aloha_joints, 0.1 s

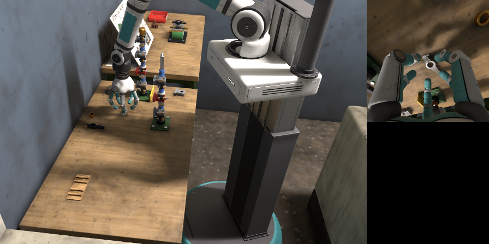R joints 37 62 97 0 21 65, 464 -308 51, 0 0 -100, -21 -98 0, 57, tips 0 -36 146, 35 -11 146, 21 30 146, -22 30 146, -35 -11 147. Torso joints 852. Base. Camera 618 1004 937, -26 -76 -60, -96 28 6
[0.653, 1.087, 1.699, -0.001, 0.359, 1.135, 0.36, 0.000, -0.036, 0.146, 0.035, -0.011, 0.146, 0.021, 0.030, 0.146, -0.022, 0.030, 0.146, -0.035, -0.011, 0.147, 0.852, 0.000, 0.000, 0.000]

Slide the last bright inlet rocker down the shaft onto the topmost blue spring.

[0.652, 1.143, 1.664, -0.001, 0.336, 1.135, 0.36, 0.000, -0.036, 0.146, 0.034, -0.011, 0.146, 0.021, 0.029, 0.146, -0.021, 0.029, 0.146, -0.034, -0.011, 0.147, 0.852, 0.000, 0.000, 0.000]
